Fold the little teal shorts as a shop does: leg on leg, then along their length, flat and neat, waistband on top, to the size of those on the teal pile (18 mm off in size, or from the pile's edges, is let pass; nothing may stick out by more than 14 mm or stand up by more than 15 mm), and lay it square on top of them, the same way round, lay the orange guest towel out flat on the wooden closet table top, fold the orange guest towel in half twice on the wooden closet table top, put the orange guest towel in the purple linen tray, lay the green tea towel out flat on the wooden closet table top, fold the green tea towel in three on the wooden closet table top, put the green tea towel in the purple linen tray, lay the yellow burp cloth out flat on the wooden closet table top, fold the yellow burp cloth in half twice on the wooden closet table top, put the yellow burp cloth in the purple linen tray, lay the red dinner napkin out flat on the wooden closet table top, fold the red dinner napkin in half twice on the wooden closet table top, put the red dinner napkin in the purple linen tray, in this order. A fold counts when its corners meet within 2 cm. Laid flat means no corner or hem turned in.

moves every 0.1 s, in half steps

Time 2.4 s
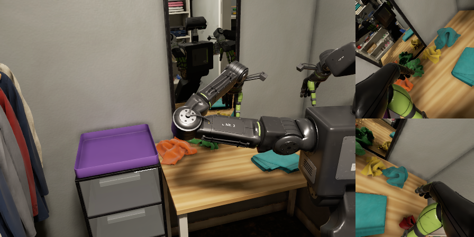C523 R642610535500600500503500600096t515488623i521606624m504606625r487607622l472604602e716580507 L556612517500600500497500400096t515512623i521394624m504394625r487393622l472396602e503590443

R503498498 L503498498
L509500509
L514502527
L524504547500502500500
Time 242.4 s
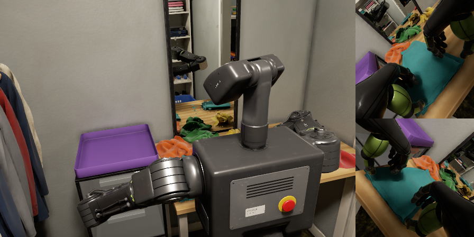C523 R530680485493599512446486583037t515521624i521573625m504573625r487573621l472576609e616618489 L499680480502599514487514402038t515480624i521426625m504427625r487426622l472424610e427647415

R500498497l500502500
L502500499500500500500
hold
L502498499
hold
R502500499
L499498498
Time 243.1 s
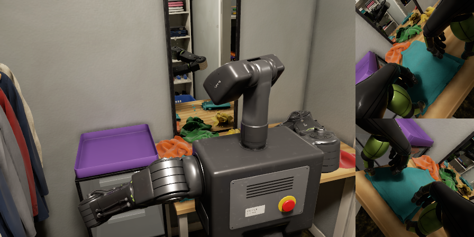C523 R530680485492599511446486583039t515520624i521574625m504574625r487575621l472577609e616618489 L499680480502599514488514402040t515481624i521425625m504426625r487425622l472423610e427648415

R500500497
hold
hold
hold
R498506501r500499500l500499500 L498506497i500501500
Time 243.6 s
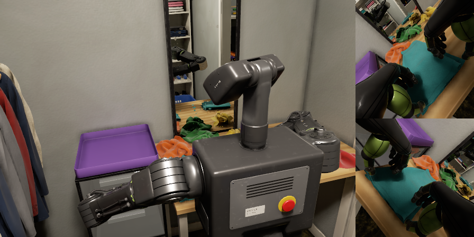C523 R530680485492599511446486583039t515520624i521574625m504574625r487575621l472577609e616618489 L499680480502599514488514402040t515481624i521425625m504426625r487425622l472423610e427648415

R497514502t500501500r500498500l500498500 L494514495i500499500r500501500l500501500e493494490
R494522502t500505500i500497500m500499500 L488522494t500495500i500502500m500501500
R492526503t500500501i500499500m499500500r500498500l500498500 L486526495t500497500i500503500m500502500r500502500l500502500
R494528502t500505500i500497500m500498500 L490526493t501493499
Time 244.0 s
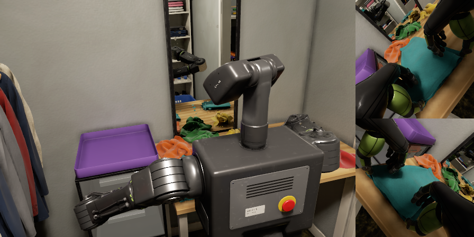C523 R528686486492599511446486583036t515522625i521572625m504574625r487573621l472575609e615622489 L497685479502599514488514402035t515478624i521428625m504427625r487427622l472425610e425647412

R496524501t500499500i500499500m500500501e492512499 L494524495t500500501m500502500r500502500l500502500
R499522498t500505499i500497500m500499500e493510500 L496522498t500496500i500501500m500501500
R500520500t500499500i499500500m500498500e494510499 L499520498t500502500
R502520499i500501500 L502518496
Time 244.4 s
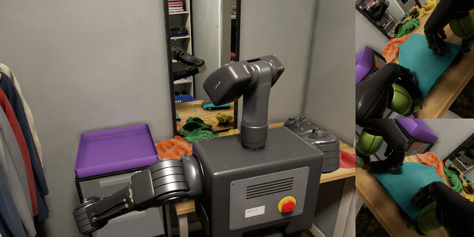C523 R528691486493599511446486583032t515524624i521570625m504572625r487572621l472574609e613624489 L496690479502599514488514402032t515476624i521429625m504428625r487428622l472426610e425648409

R500514497t500499500i500499500m500499500r500496500l500496500 L502516496t499500500i500499500r500504500l500504500
R500510497i500499500m500499500r500498500l500498500 L502510499t500499500r500505500
Rt501502500i500498500r500494500l500494500 L500510500t501493499i500503500m500502500l500504500
R501510502t502507499i500496499m500497499 Lt502482496i500510498m500505499
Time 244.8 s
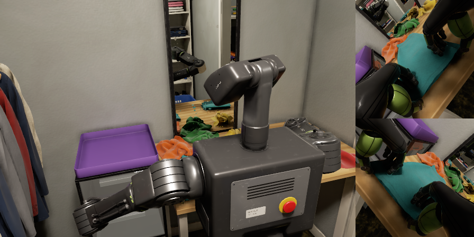C523 R528691485492599511446486583030t514525623i521570625m504571625r487568621l472570609e613625488 L496691478502599514487514402030t514475624i521430625m504429625r487433622l472430610e425649408

R501510504t502513497i500493498m500496498 L499508506t504471490i500516496m500508498
R498510507t503515497i500492498m500495499 L501506509t504470488i500516495m500509497r500502500l500502500
R498508507t502512497r500499500l500499500 L502502506t502480491i500513496m500508498r500504500l500504500
R499504506t501507499i500496500m500497500r500498500l500498500 L501502504t501487495m500506499r500504500l500505500
